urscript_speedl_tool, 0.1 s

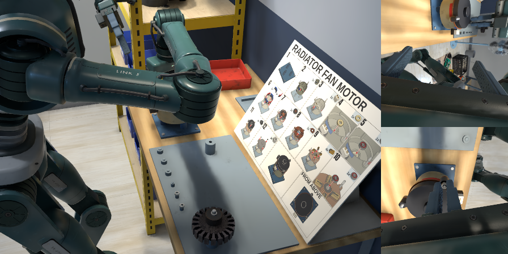R -49 585 967, 0 100 0, -85 0 -53, 9. L -202 532 1204, 40 59 -70, -5 -75 -66, 110. Base. Camera 711, 0 57 82, 100 -1 0

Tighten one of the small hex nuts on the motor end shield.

speedl(in_tool([0.000, 0.000, 0.000, 0.00, 0.00, 1.51]), a=5) # right
rq_move(239) # right
speedl(in_tool([0.000, 0.000, 0.000, 0.00, 0.00, 0.00]), a=5) # left
rq_move(0) # left
set_base([0.000, 0.000, 0.00])
